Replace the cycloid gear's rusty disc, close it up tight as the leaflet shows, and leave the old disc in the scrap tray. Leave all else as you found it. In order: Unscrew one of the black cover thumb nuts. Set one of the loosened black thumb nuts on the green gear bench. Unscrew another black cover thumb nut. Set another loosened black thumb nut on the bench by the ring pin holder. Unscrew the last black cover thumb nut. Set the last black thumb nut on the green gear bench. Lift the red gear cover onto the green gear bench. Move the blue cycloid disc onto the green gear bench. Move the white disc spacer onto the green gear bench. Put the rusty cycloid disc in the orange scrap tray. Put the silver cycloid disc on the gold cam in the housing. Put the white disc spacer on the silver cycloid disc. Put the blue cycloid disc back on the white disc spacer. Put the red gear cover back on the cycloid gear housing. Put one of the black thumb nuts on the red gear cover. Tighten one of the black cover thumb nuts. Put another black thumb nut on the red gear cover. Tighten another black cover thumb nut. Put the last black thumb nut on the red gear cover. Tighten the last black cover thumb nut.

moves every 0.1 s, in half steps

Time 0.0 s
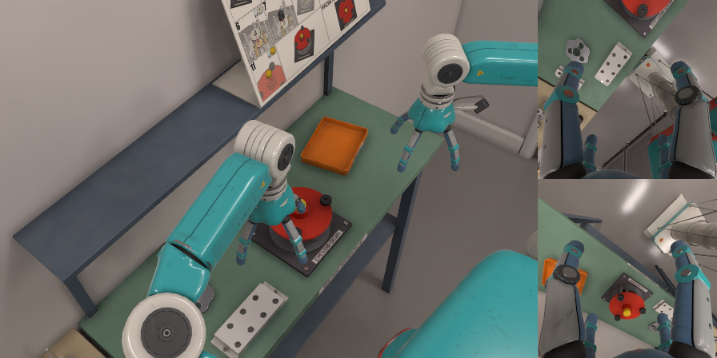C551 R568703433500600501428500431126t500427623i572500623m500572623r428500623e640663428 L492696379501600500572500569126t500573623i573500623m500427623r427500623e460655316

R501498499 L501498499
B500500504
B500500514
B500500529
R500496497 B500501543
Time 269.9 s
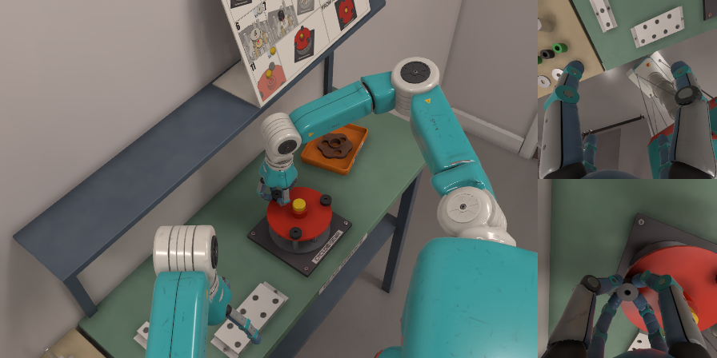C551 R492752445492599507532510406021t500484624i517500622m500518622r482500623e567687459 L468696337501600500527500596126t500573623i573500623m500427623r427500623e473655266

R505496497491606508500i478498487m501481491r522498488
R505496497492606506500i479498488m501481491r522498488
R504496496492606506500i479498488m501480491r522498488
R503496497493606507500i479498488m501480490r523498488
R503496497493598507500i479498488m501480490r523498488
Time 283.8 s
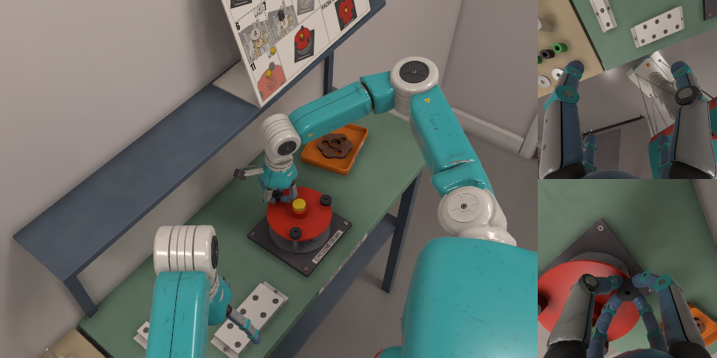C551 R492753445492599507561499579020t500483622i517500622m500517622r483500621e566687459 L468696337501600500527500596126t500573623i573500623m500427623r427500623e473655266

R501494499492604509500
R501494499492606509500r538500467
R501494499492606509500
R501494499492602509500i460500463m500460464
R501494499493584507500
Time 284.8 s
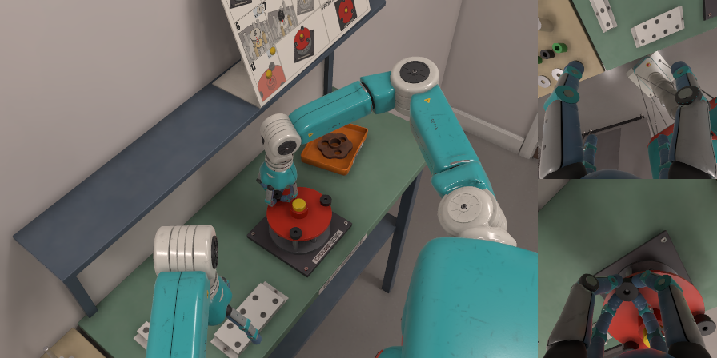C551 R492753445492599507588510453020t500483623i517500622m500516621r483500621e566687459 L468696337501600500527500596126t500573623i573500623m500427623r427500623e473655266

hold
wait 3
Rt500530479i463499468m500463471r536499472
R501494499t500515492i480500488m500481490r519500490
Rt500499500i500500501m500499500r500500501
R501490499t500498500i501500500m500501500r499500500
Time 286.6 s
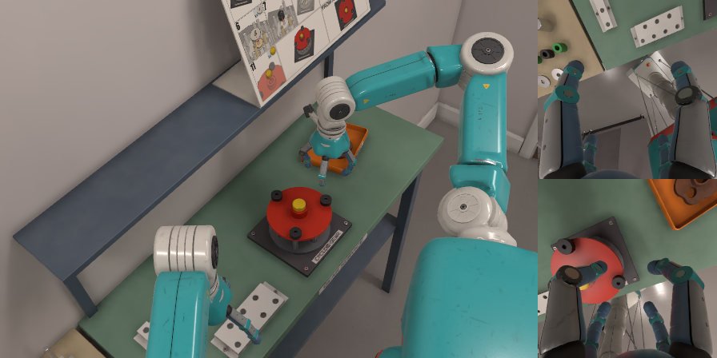C551 R521735449495600504596506471068t500459623i541500623m500541623r459500623e598669453 L468696337501600500527500596126t500573623i573500623m500427623r427500623e473655266

R606466513496486496500
R603468513496486496500
R600468514498488496500e582474437
R596470512498490496500
R576478508497492497500
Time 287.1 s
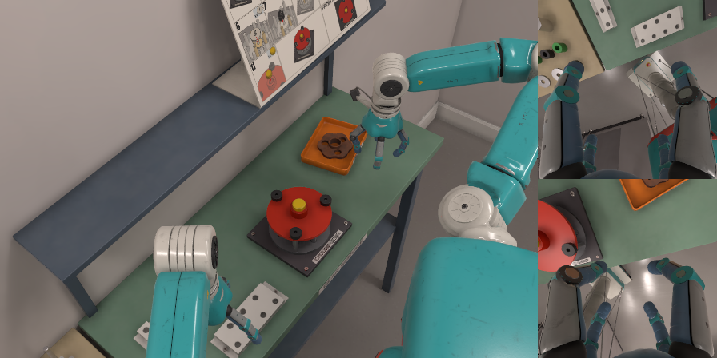C551 R552726453498600501599502484069t500459623i541500623m500541623r459500623e623659436 L468696336501600500527500596126t500573623i573500623m500427623r427500623e473655266

R549484505
R523490504500498497500
hold
hold
hold
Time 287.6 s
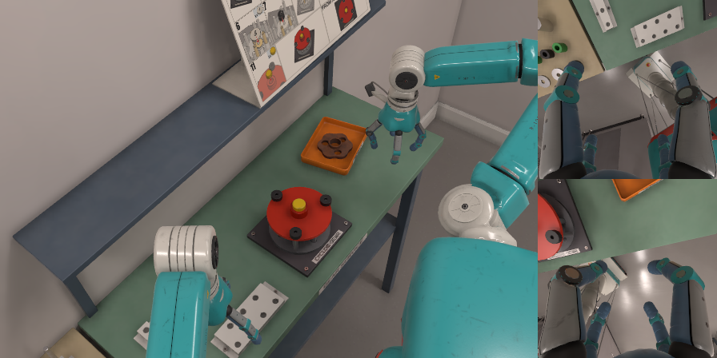C551 R559724454499600500599501486069t500459623i541500623m500541623r459500623e627658431 L468696336501600500527500596126t500573623i573500623m500427623r427500623e473655266

R501498499
hold
hold
hold
hold
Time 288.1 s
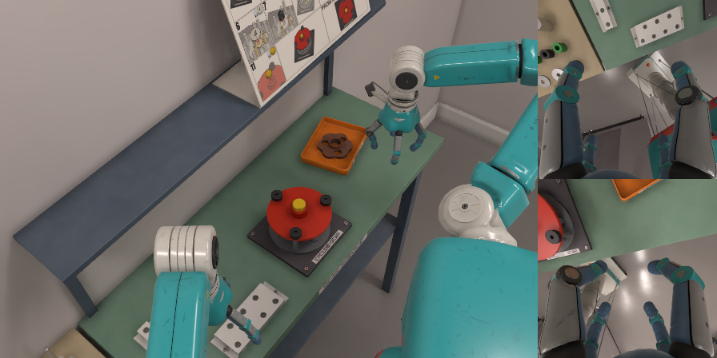C551 R559724454500600501599501486069t500459623i541500623m500541623r459500623e627658431 L468696336501600500527500596126t500573623i573500623m500427623r427500623e473655266

hold
hold
hold
hold
hold
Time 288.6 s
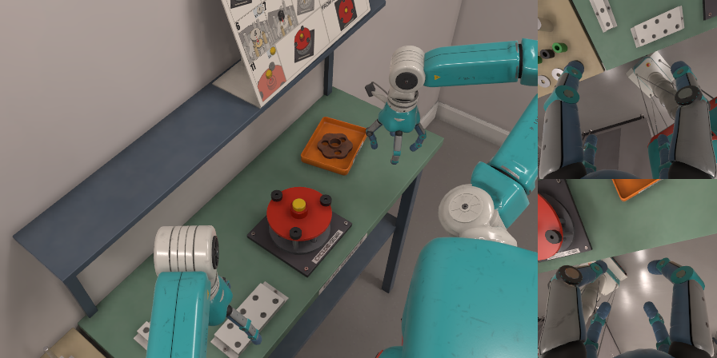C551 R559724454500600501599501486069t500459623i541500623m500541623r459500623e627658431 L468696336501600500527500596126t500573623i573500623m500427623r427500623e473655266

done
